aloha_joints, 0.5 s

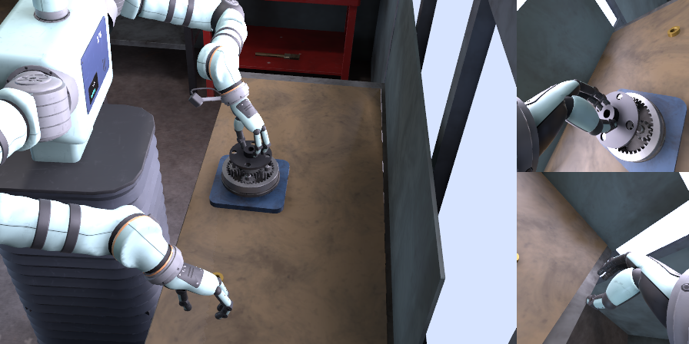R joints 96 123 -115 125 76 -38 51, 365 -476 990, 0 0 -100, 99 -11 0, 41, tips 13 12 104, 20 66 105, 5 66 106. L joints 70 32 -64 117 72 -96 87, 417 -40 975, 0 0 -100, -82 58 0, 25, tips 12 -20 104, 20 -57 105, 5 -57 105. Torso joints 279. Camera 484 -1050 1822, -4 74 -67, 100 5 0
[1.217, 0.556, -1.109, 2.034, 1.248, -1.675, 1.523, 0.31, 0.012, -0.020, 0.104, 0.020, -0.057, 0.105, 0.005, -0.057, 0.105, 1.676, 2.147, -2.015, 2.183, 1.332, -0.657, 0.881, 0.51, 0.013, 0.012, 0.104, 0.020, 0.066, 0.105, 0.005, 0.066, 0.106, 0.279]

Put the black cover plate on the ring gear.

[1.199, 0.552, -1.121, 2.030, 1.220, -1.666, 1.524, 0.13, 0.013, -0.040, 0.098, 0.019, -0.047, 0.103, 0.005, -0.047, 0.101, 1.676, 2.148, -2.016, 2.184, 1.331, -0.656, 0.882, 0.51, 0.013, 0.012, 0.104, 0.020, 0.066, 0.105, 0.005, 0.066, 0.105, 0.279]
